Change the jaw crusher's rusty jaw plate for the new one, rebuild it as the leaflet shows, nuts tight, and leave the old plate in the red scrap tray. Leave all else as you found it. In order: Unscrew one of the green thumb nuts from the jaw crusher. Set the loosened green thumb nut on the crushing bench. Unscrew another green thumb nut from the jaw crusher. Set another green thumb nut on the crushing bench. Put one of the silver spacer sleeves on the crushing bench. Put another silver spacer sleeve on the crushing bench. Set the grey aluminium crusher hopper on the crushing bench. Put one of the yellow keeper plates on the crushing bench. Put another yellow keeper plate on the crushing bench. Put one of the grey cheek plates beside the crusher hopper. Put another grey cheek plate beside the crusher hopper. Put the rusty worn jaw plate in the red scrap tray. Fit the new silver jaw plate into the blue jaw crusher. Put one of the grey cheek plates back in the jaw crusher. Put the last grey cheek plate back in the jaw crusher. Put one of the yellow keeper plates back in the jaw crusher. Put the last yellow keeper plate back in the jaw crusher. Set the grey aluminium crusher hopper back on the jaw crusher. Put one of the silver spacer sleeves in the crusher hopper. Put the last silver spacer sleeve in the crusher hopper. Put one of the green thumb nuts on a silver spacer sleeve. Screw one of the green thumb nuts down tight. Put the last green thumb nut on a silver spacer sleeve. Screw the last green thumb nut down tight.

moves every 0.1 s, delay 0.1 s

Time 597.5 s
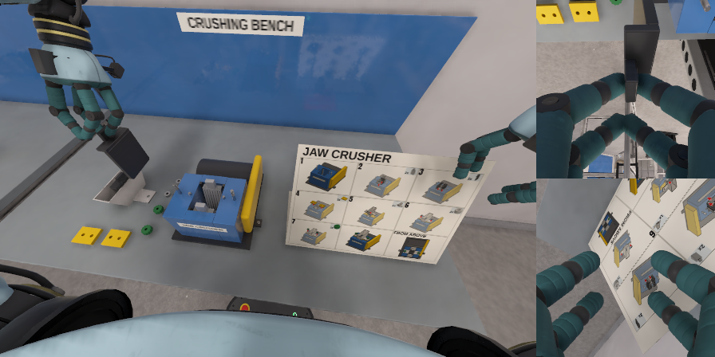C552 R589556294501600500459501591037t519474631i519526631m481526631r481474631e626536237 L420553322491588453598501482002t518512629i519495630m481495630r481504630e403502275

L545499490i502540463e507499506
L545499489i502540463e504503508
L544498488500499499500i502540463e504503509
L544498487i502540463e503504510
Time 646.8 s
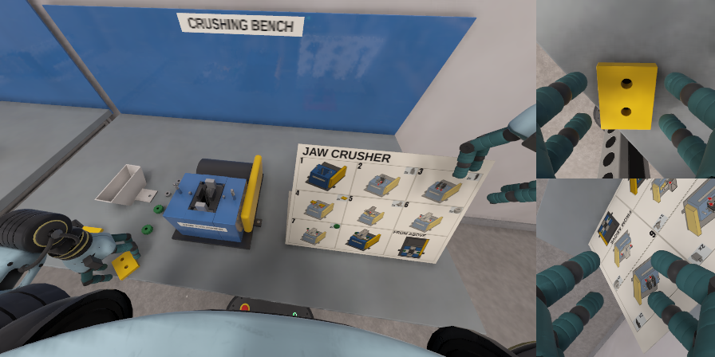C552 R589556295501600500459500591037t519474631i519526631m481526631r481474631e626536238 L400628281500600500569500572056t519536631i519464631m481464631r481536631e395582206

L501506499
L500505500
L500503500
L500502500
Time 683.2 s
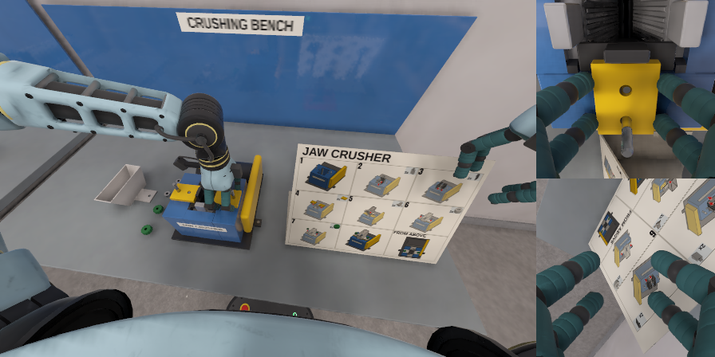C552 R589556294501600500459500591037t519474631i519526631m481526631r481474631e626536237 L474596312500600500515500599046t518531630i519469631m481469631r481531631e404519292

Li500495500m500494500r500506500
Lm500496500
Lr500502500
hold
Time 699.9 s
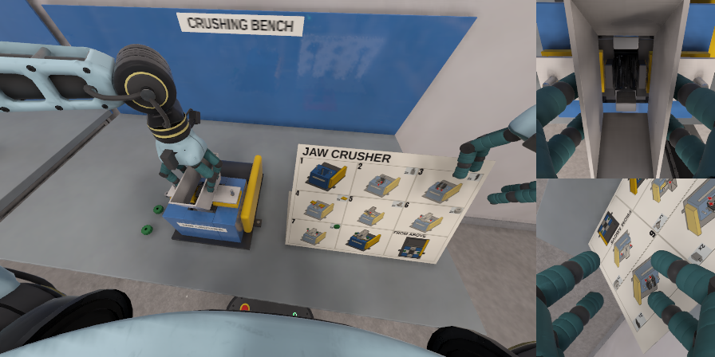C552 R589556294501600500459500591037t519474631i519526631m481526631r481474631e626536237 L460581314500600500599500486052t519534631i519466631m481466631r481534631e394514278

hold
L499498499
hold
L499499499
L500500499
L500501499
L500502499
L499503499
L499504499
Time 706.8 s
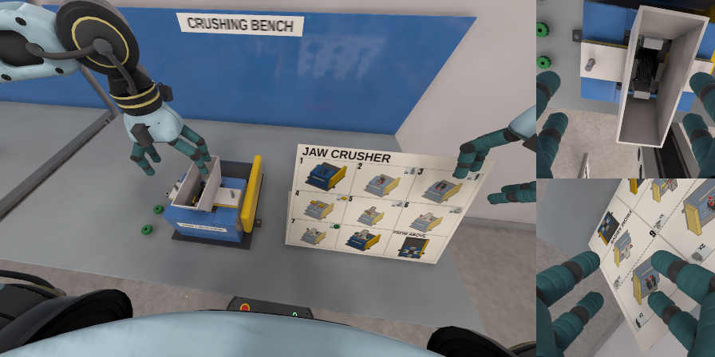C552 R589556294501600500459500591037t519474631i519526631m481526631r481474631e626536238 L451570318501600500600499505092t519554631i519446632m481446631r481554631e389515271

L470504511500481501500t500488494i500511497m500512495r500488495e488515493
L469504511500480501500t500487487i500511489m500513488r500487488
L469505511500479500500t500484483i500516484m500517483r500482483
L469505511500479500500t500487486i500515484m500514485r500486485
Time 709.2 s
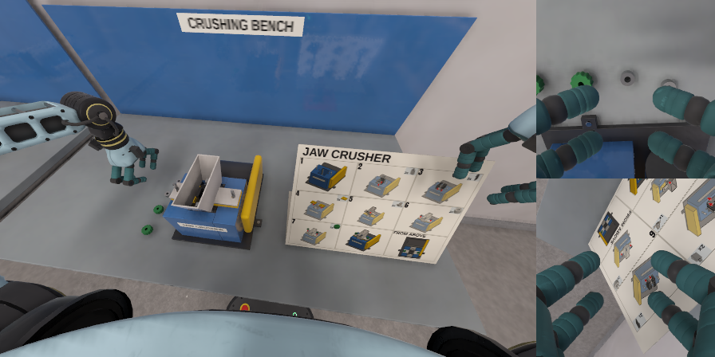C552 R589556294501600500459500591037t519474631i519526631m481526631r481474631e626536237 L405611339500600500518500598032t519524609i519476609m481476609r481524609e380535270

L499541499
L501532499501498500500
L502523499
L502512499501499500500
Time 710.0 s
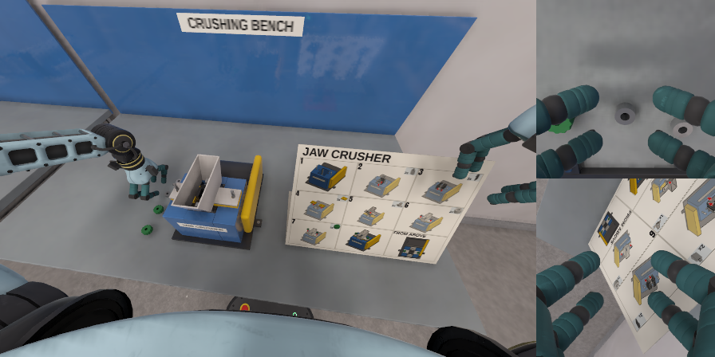C552 R589556294501600500459500591037t519474631i519526631m481526631r481474631e626536237 L405627339500600501514499599033t519524609i519476609m481476609r481524609e382536275

hold
L501501499t500498499i500503499m500502499r500498499
L502503498t500495498i500508497m500508497r500492497
L502505498t500498499i500504498m500504498r500496498
L503507499t500495498i500508496m500508496r500492496
L502509499t500501502i500497502m500497502r500503502
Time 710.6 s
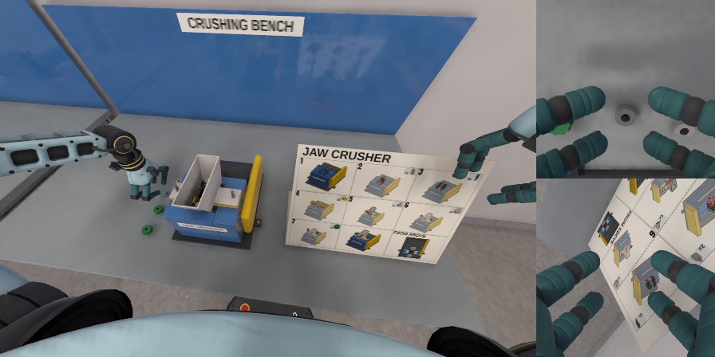C552 R589556294501600500459500591037t519474631i519526631m481526631r481474631e626536237 L406628339500600500514500599024t519521607i519481607m481481607r481519607e383536276

L502510499
L502511498
L501511498
L500510498
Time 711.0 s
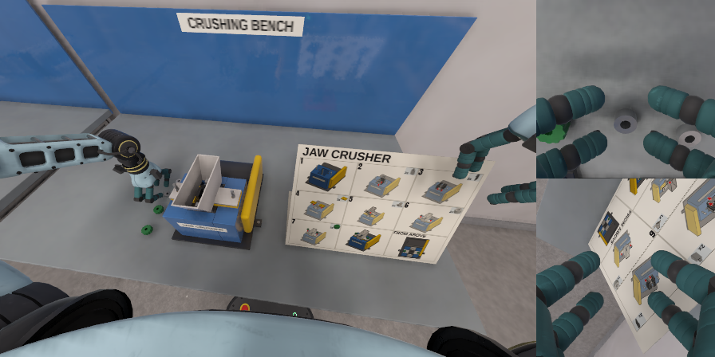C552 R589556294501600500459500591037t519474631i519526631m481526631r481474631e626536237 L406632339500600500514500599027t519522609i519479609m481478609r481522609e383536278

L500509499e505497508
L500507500
L500505500
L500503499
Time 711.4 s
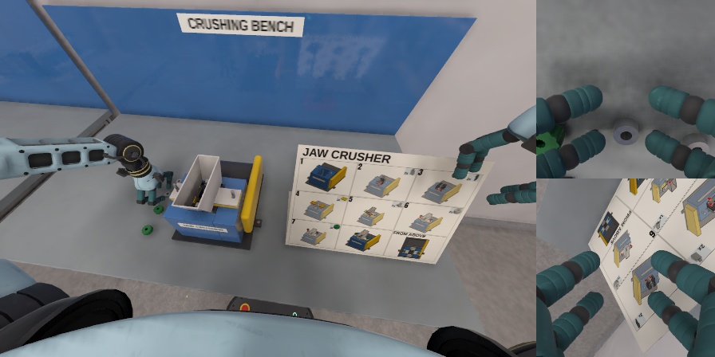C552 R589557294501600500459500591037t519474631i519526631m481526631r481474631e626536237 L406636339500600500514500599028t519522609i519478609m481478609r481522609e385536280

hold
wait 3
L500500499
hold
L500501499
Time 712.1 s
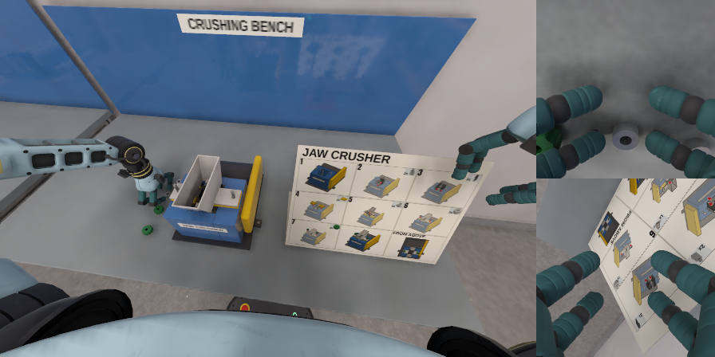C552 R589557294501600500459500591037t519474631i519526631m481526631r481474631e626536237 L406636338500600501514499599028t519522609i519478609m481478609r481522609e385536280

L500501499
L500501499
L500501499
L500501499
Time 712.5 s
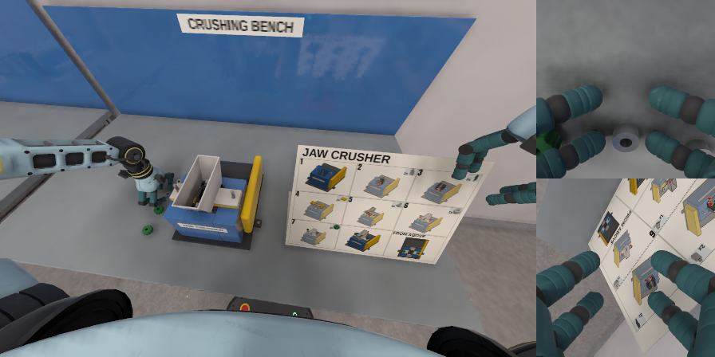C552 R589557294501600500459500591037t519474631i519526631m481526631r481474631e626536237 L406637338500600501514499599028t519522609i519478609m481478609r481522609e385536280

L500501499
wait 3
L501499499
hold
hold
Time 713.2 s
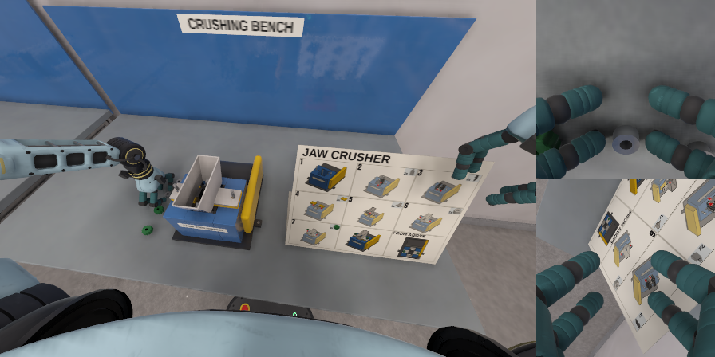C552 R589557294501600500459500591037t519474631i519526631m481526631r481474631e626536237 L406637338500600501514499599028t519522609i519478609m481478609r481522609e385537280

L501499499
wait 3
L500500499
L500501499
hold
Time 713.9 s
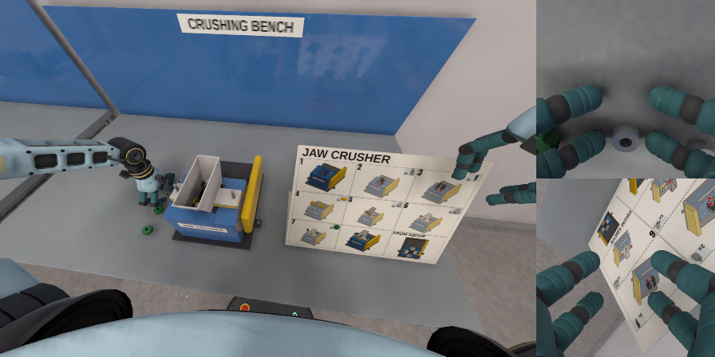C552 R589557294501600500459500591037t519474631i519526631m481526631r481474631e626536237 L407637338500600501514499599028t519522609i519478609m481478609r481522609e385537281

L500502499
L500502499
hold
Lt500501500
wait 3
Lm500500501
hold
hold
L500498499
L500494500r500500501
L500486500
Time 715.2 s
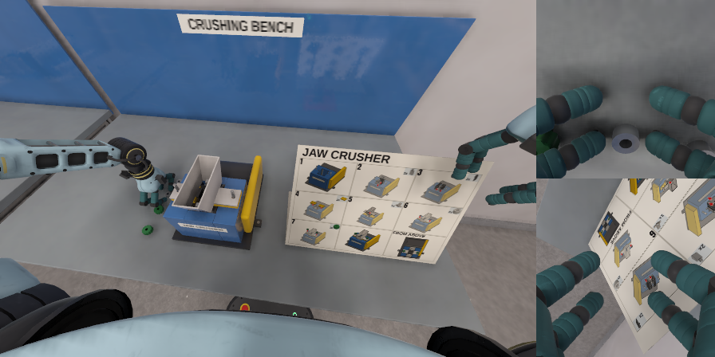C552 R589557294501600500459500591037t519474631i519526631m481526631r481474631e626536237 L407637339500600501514499599029t519522609i519478609m481478609r481522609e385536281

L500479499
L501474498500500500500
L500473498
L500478498r500500499
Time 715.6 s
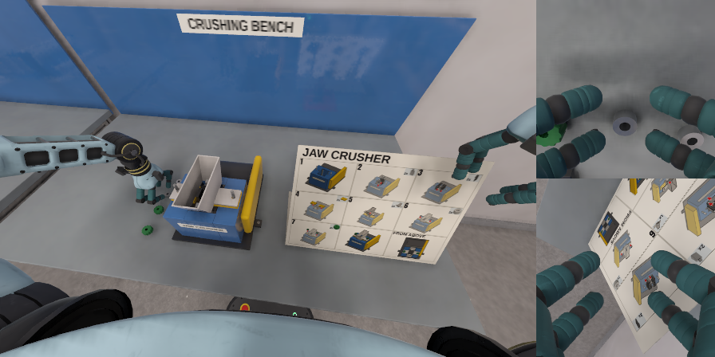C552 R589557294501600500459500591037t519474631i519526631m481526631r481474631e626536237 L407631339500600501514499599029t519522609i519478609m481478610r481522610e384534277

L499484498
hold
hold
hold
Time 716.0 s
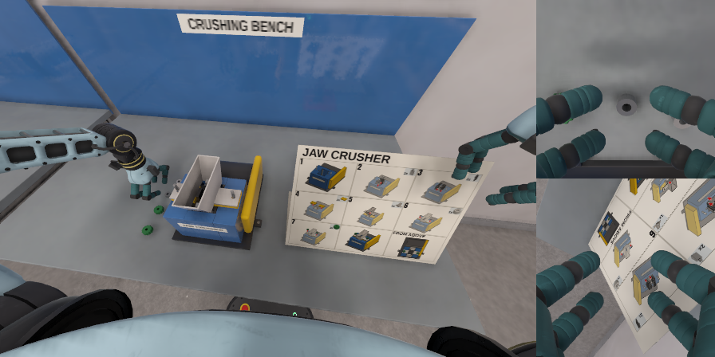C552 R589557294501600500459500591037t519474631i519526631m481526631r481474631e626536237 L407626338500600501514500599029t519522609i519478609m481478610r481522609e383534275

hold
Lt500501503i500498503m500498502r500502503
Lt500510513i500489513m500489512r500511513
Lt500525520i500473521m500473521r500527521
Lt500537518i500465519m500465519r500535519
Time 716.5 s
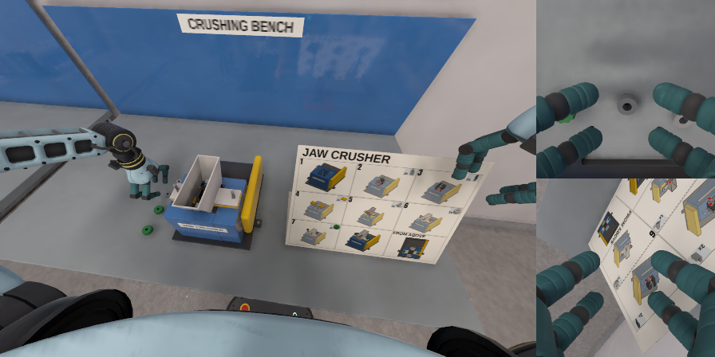C552 R589557294501600500459500591037t519474631i519526631m481526631r481474631e626536237 L407626338500600500514500599050t519533622i519468621m481468621r481532621e383534275

Lt500532509i500468511m500468511r500532511
Li500481503m500481503r500519504
Lt500508500i500489500m500489500r500511500
Li500495499
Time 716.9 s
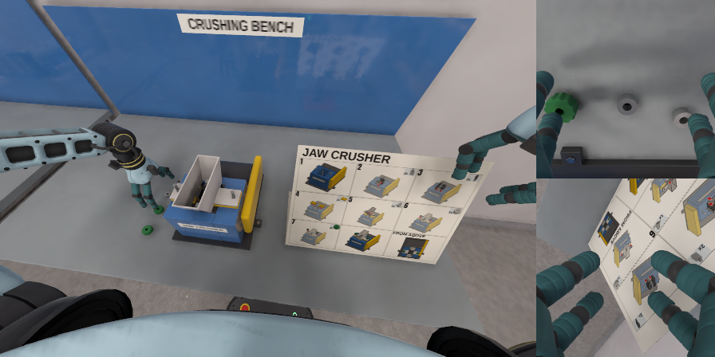C552 R589557294501600500459500591037t519474631i519526631m481526631r481474631e626536237 L407626338500600500514500599112t519565631i519437632m481437631r481563632e383534275

Lt500501500
Lt500488500i500511500m500511500r500489500
L500500500i500512500
L500501500t500490500i500511500m500511500r500489500
L501503500t500490499i500510499m500510499r500490499
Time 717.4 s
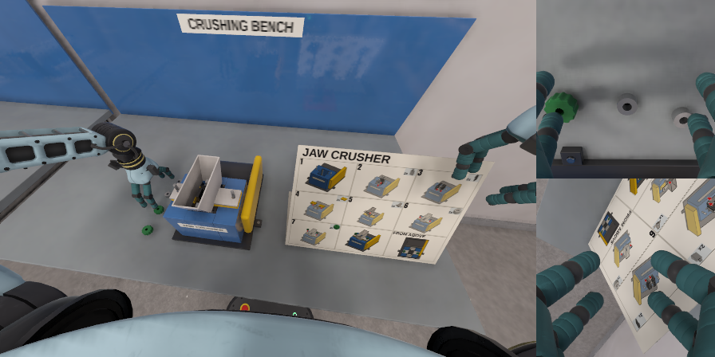C552 R589557294501600500459500591037t519474631i519526631m481526631r481474631e626536237 L407626338500600500514500599096t519556632i519444632m481444632r481556632e383534276

L500504499t500490499i500511499m500510499r500490499
L500505499t500489500i500511500m500510500r500490500e500504502
L499505498t500488500i500512500m500511500r500488500
L500506498t500488500i500512500m500512500r500488500
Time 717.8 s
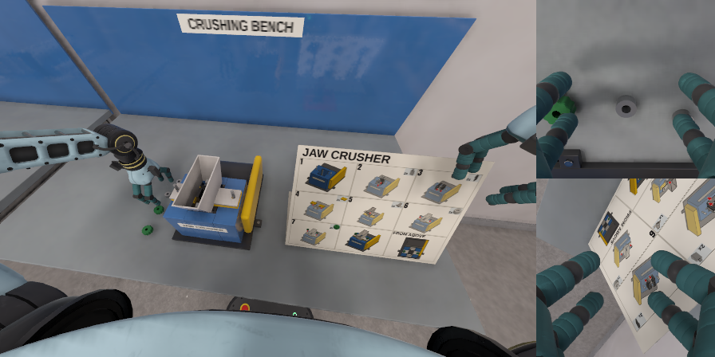C552 R589557294501600500459500591037t519474631i519526631m481526631r481474631e626536237 L407627338500600500514500599072t519544631i519456631m481455631r481545631e383534276

L501505499t500488500i500512500m500511500r500489500
L501505499t500488500i500512500m500511500r500488500
L501505499t500488500i500512500m500512500r500488500
L500505499t500495500i500511500m500512500r500488500
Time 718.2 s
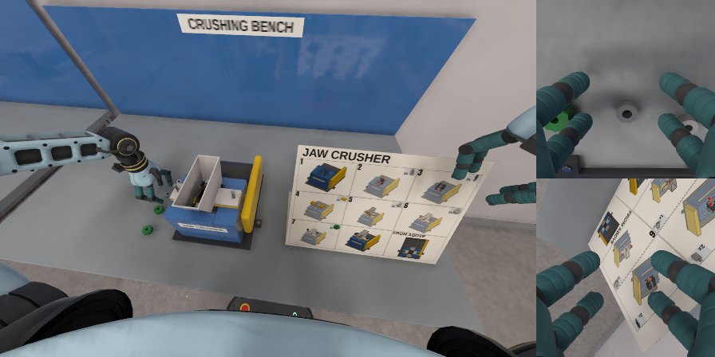C552 R589557294501600500459500591037t519474631i519526631m481526631r481474631e626536237 L407629338500600500514500599044t519529631i519469631m481467631r481532631e383535277

L500504499t500495500i500505500m500506500r500494500
L500504499i500504500m500505500r500495500
Lt500493499i500508498m500508498r500492498
L500502499t500499500i500501500m500502500r500498500
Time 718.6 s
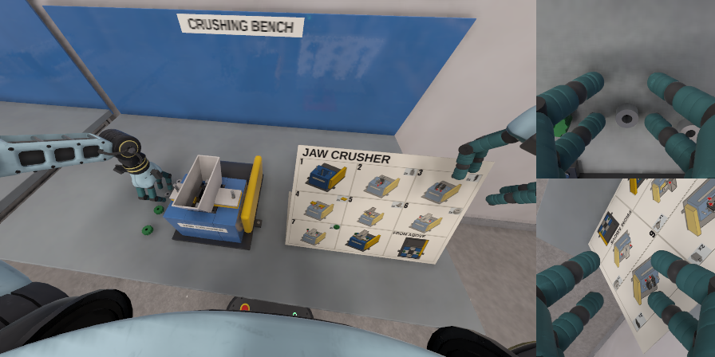C552 R589557294501600500459500591037t519474631i519526631m481526631r481474631e626536237 L407631338500600500514500599030t519522631i519477631m481476631r481523631e384535277

L500501499i500501500m500501500
Li500498500
Li500499500
hold
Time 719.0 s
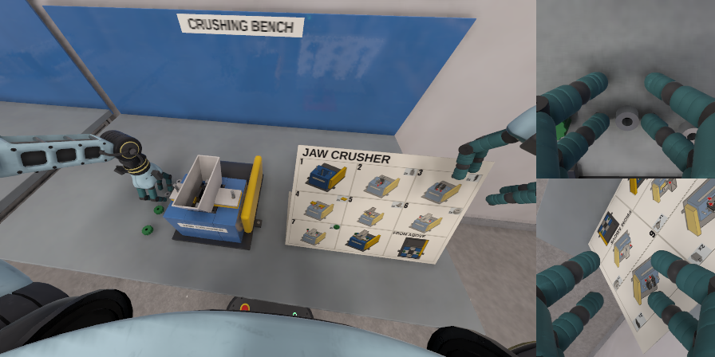C552 R589557294501600500459500591037t519474631i519526631m481526631r481474631e626536237 L407632338500600500514500599027t519522631i519479631m481479631r481521631e384535278

hold
L500500499
L500501500
hold
L500501500
L500502499
Lr500501500
hold
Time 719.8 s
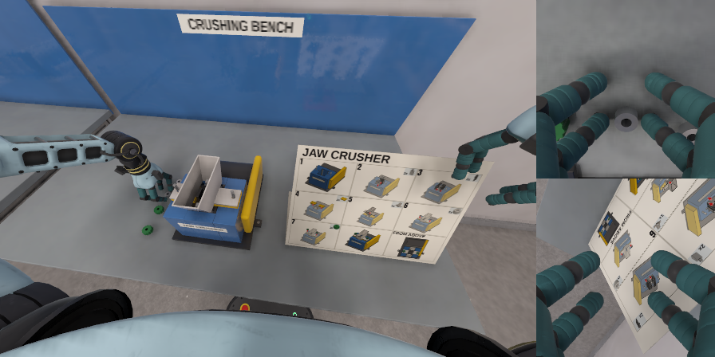C552 R589557294501600500459500591037t519474631i519526631m481526631r481474631e626536237 L407632339500600500514500599027t519522631i519479631m481479631r481521631e384535278

L500501499m500499500
hold
Lr500502500
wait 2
Lt500490500i500510500m500510500r500490500
Lt500497499i500504499m500504499r500496499
Lt500493498i500509497m500510497r500490497
L499501499t500494498i500509497m500510497r500490497
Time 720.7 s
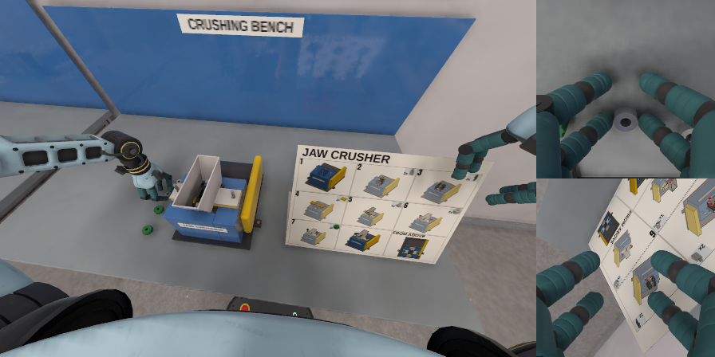C552 R589557294501600500459500591037t519474631i519526631m481526631r481474631e626536237 L407632339500600500514500599017t519516631i519484630m481483631r481517631e384535278

L499501499r500490497
hold
L500500499
hold
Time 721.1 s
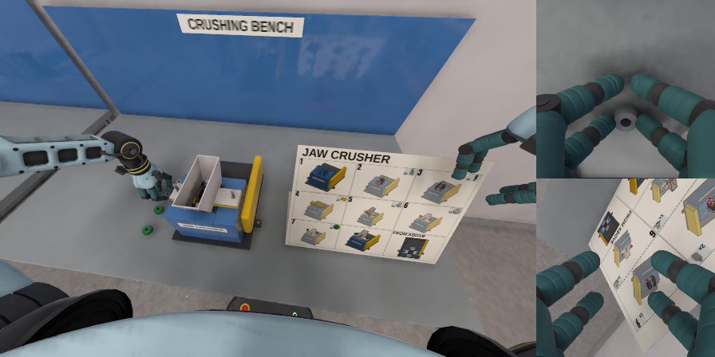C552 R589557294501600500459500591037t519474631i519526631m481526631r481474631e626536237 L407632338500600500514500599002t519510629i519492628m481485630r481516630e384535278

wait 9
L500499499
L500498499
L500496499
L500494499
L500492499
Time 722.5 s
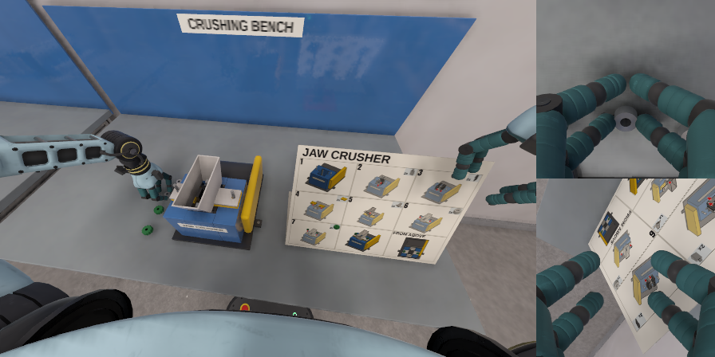C552 R589557294501600500459501591037t519474631i519526631m481526631r481474631e626536237 L407631338500600500514500599002t519510629i519493628m481484631r481516630e384535278

L500492499
L500493499
hold
hold
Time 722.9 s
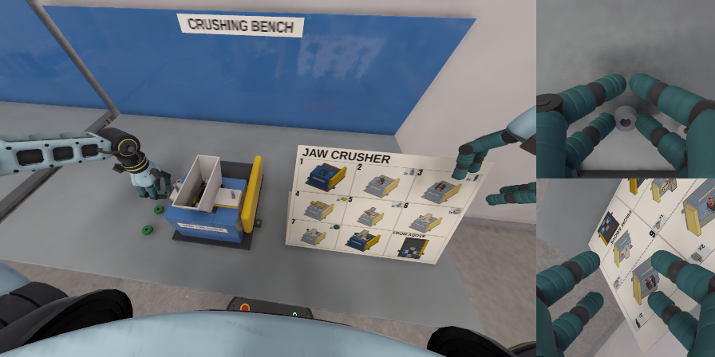C552 R589557294501600500459500591037t519474631i519526631m481526631r481474631e626536237 L407629338500600500514500599002t519510629i519493628m481484631r481516630e383535277

hold
L500499499
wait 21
L500493499
L500486498
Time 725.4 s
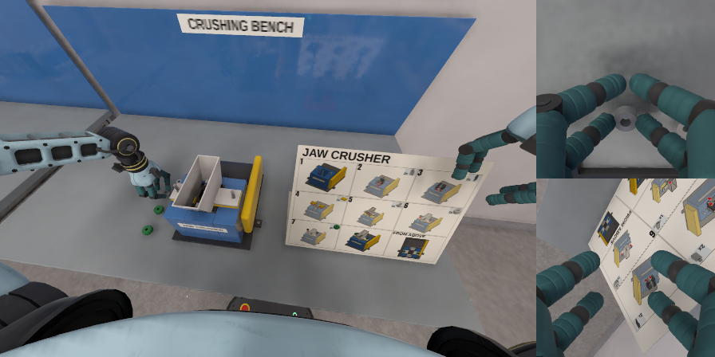C552 R589557294501600500459500591037t519474631i519526631m481526631r481474631e626536237 L407628338500600500514500599002t519510629i519493628m481484631r481516630e383535276

L500475498
L501467497
L502459496
L504455494
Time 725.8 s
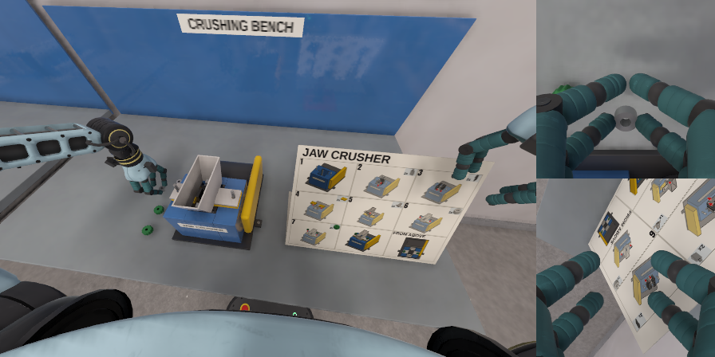C552 R589557294501600500459501591037t519474631i519526631m481526631r481474631e626536237 L407619338500600501514499599002t519510629i519493628m481484631r481516630e381533272

L507454491
L510456490e495499486
L513458488
L515459487
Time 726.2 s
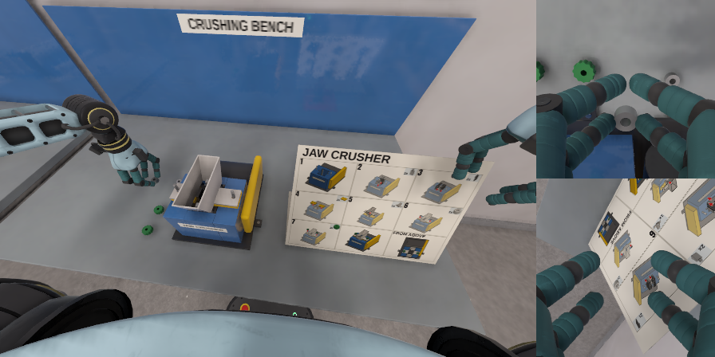C552 R589557294501600500459501591037t519474631i519526631m481526631r481474631e626536237 L410604335500600501514499599002t519510629i519493628m481484631r481516630e379532266

L515458486
L516457484
L518459482
L521462481
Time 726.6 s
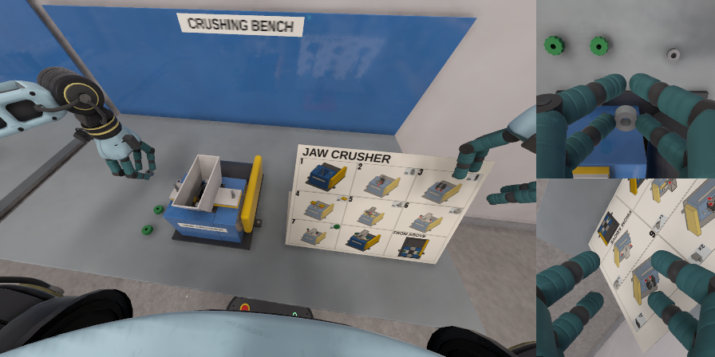C552 R589556294501600500459501591037t519474631i519526631m481526631r481474631e626536237 L415590330500600501514499599002t519510629i519493628m481484631r481516630e378531263

L526470479
L531478477
L536487477
L538494479
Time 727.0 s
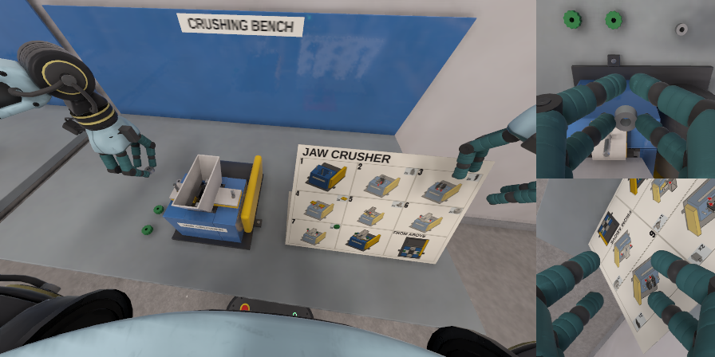C552 R589556294501600500459501591037t519474631i519526631m481526631r481474631e626536238 L425581323499600501514499599002t519510629i519493628m481484631r481516630e379527262

L536501481
L532506484
L523510488e504494508
L515510492
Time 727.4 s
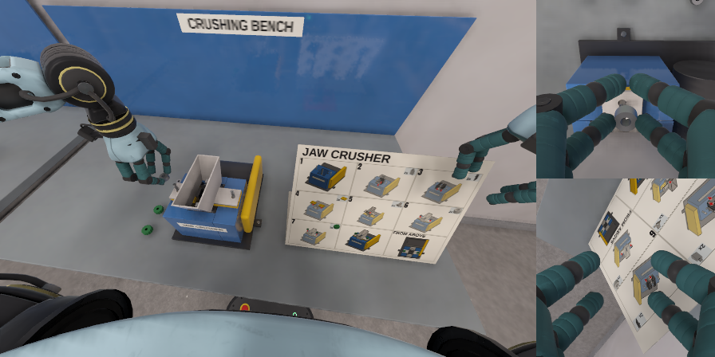C552 R589557294501600500459500591037t519474631i519526631m481526631r481474631e626536238 L436583318499600501514500599002t519510629i519493628m481484631r481516630e382522264

L508508495
hold
L501501499500500499500
hold
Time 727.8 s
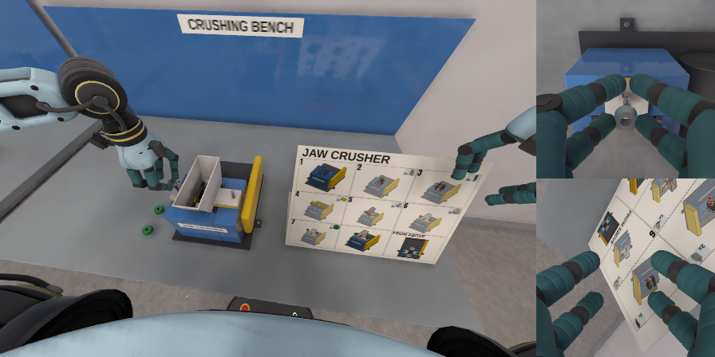C552 R589557294501600500459500591037t519474631i519526631m481526631r481474631e626536237 L438585317500600500514500599002t519510629i519493628m481484631r481516630e382523265

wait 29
L500500499
L500501499
L500502500
L500503501
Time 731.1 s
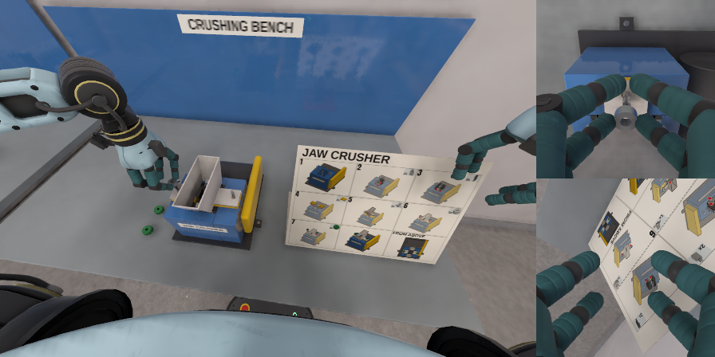C552 R589557294501600500459500591037t519474631i519526631m481526631r481474631e626536237 L438585317500600500514500599002t519510629i519493628m481484631r481516630e382523266

L500504501
L500505500
L499505499
L499505498
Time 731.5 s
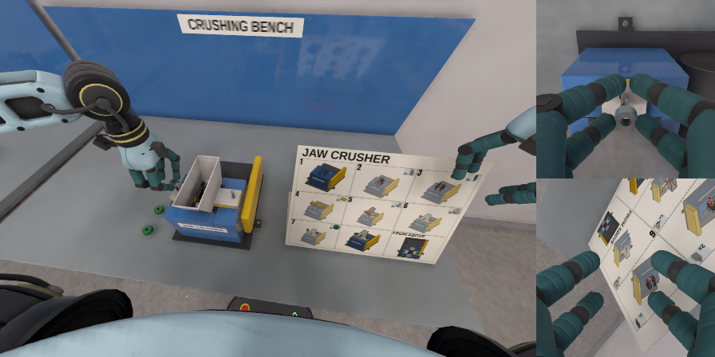C552 R589557294501600500459500591037t519474631i519526631m481526631r481474631e626536237 L438587318500600500514500599002t519510629i519493628m481484631r481516630e382523266

L499506499
L499506499
L500506499
L500505499
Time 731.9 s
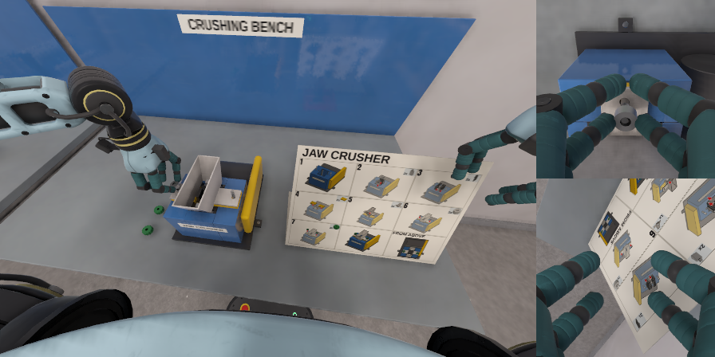C552 R589557294501600500459500591037t519474631i519526631m481526631r481474631e626536237 L438589318500600500514500599002t519510629i519493628m481484631r481516630e382523266

L501505499
L500505500
L500505500
L500504500
